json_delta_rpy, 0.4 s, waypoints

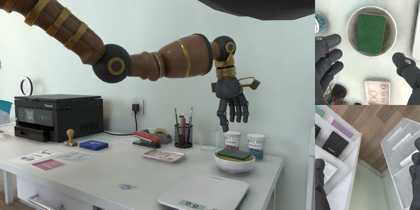R 699 -237 245, 0 0 -100, 0 100 0, 126, tips 0 -75 145, 23 74 147, 0 74 147, -23 74 147. L 717 405 164, 19 5 -98, -80 -57 -18, 75, tips 0 47 145, 23 -45 147, 0 -45 147, -23 -45 146. Camera 320 -303 298, 21 97 -10, 98 -21 0

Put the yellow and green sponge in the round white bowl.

{"done": true}
